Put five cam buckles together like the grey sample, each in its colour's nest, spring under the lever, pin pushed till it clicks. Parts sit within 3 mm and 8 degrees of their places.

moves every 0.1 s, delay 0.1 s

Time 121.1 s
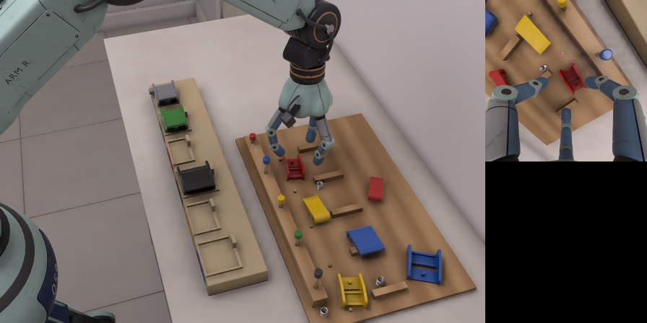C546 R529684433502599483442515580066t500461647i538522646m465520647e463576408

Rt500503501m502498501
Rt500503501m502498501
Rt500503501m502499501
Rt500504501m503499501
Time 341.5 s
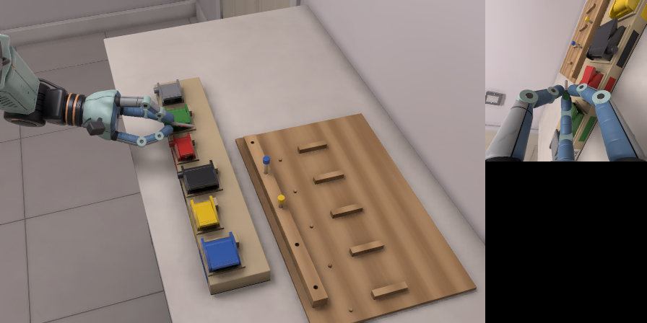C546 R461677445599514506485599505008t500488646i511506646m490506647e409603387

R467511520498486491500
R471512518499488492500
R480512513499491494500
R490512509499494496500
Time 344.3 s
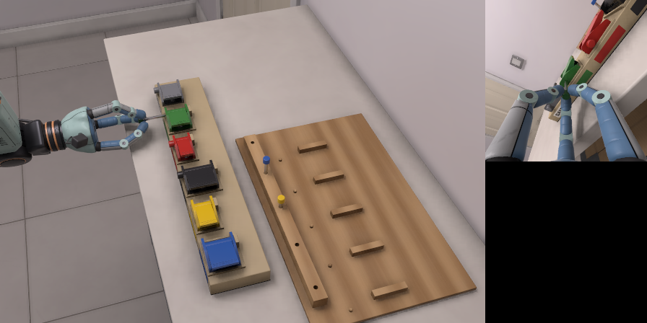C546 R449688457596499527501600500008t500488646i511505646m490506646e403618390

R503500500
R503500500
R503500501
R504500502
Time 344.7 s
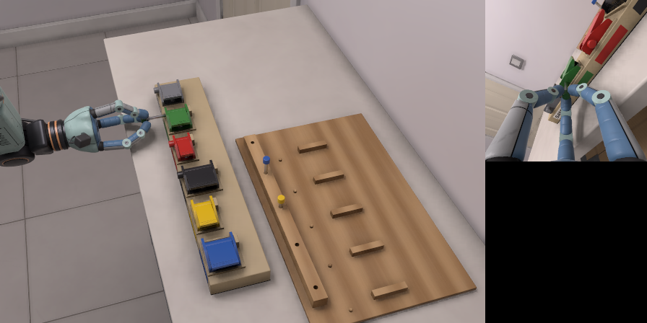C546 R450688457596499527501600500008t500488646i511505646m490506646e404618390

R504500502
R504500501
R505500501
R506499501
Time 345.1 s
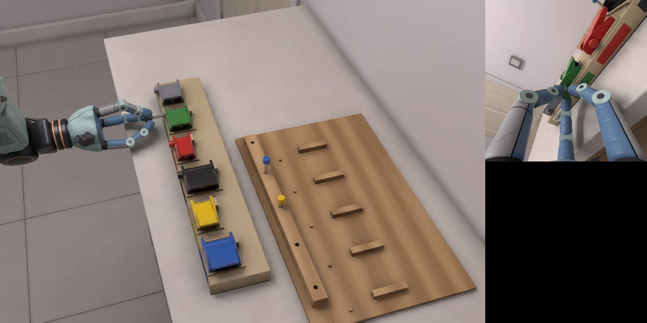C546 R452688458596499527501600500008t500488646i511505646m490506646e405619390

R505499501
R504500501
R504501502
R504500502
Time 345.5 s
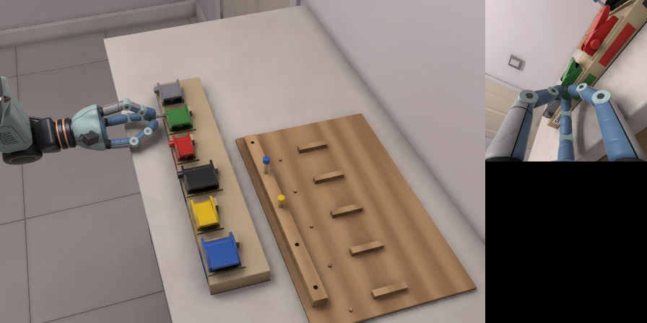C546 R454688458596499527501600500008t500488646i511505646m490506646e406619390

R504500501
hold
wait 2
Rt500504498i494497497m505497498
Rt500501500i499500500m501500500
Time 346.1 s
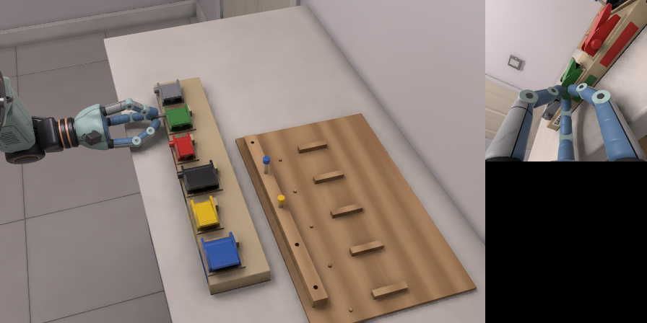C546 R455688458596499527501600500008t500488646i511505646m490506646e407619390

Rt500498500i502501500m498501500
Rt500496500i504502500m497502500
hold
Rt500498500i502501500m498501500
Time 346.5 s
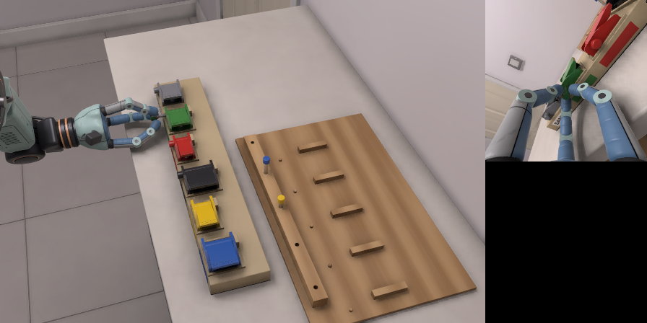C546 R455688458596499527501600500014t500485646i514507647m488507646e407619390

Ri501501500m498501500
Rt500499500
R499500500
R499500499
R497500499
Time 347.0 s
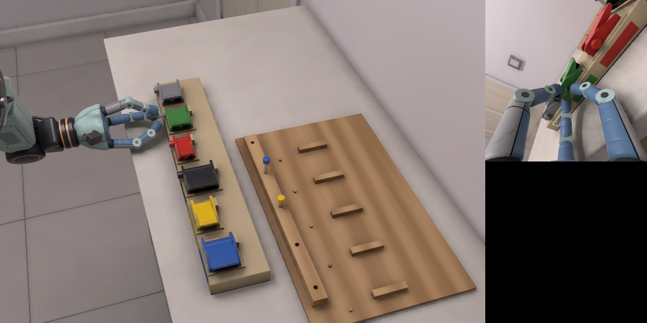C546 R455688458596499527501600500018t500483646i515508647m485509647e407619390

R495500499
R494500499
R494500498
R493500498
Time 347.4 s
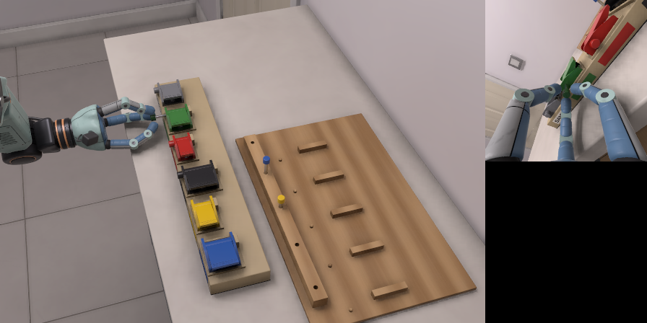C546 R452688458596499527501600500018t500483646i515508647m485509647e405619390

R493500498i500501500
R495500498
R497500498
R498500499
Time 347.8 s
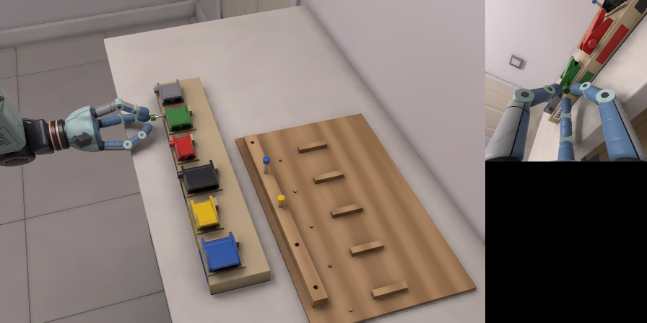C546 R450688457596499527501600500019t500483646i515509647m485509647e404618390

hold
hold
hold
Rt500504500i496497500m504497500
hold
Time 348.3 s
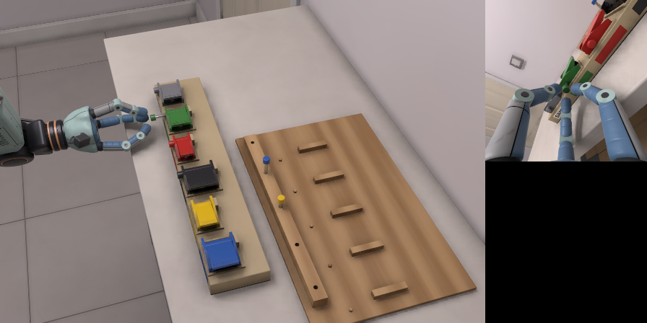C546 R450688457596499527501600500017t500483646i514509647m486508647e404618390

Rt500504500i495497500m504497500
Rt500504500i495497500m505498500
Rt500504500i495497500m505498500
Rt500504500i495497500m505498500
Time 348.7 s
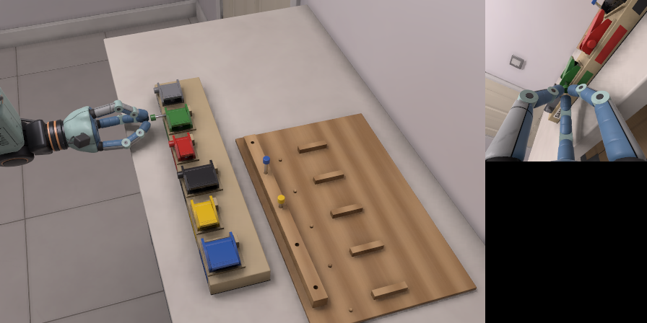C546 R450688457596499527501600500004t500489646i508505647m492505647e404618390

Rt500504500i495497499m505497499
Rt500505500i496498499
Rt500505500m503498499
R501500500t500506497i490495495m509495495
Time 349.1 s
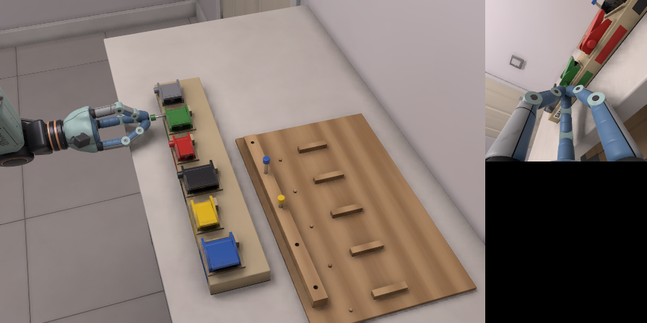C546 R450688457596499527501600500000t500492648i507504648m493504648e404618390

R502500501t500514491i480488486m520488486
R502500502t500522485i471483476m529483476
R503501502t500523485i470483474m530483475
R504500502i470483474
